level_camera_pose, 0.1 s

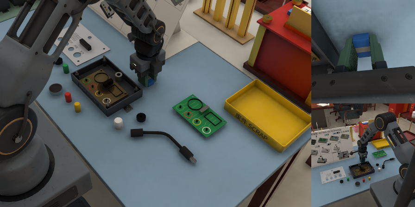R 7 770 779, 1 100 1, 76 -1 65, 24. Base. Camera 787, 3 75 66, 100 -4 0
R502692445501600501576499565024 B500500500

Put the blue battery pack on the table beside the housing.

R502693445501600501576499565035
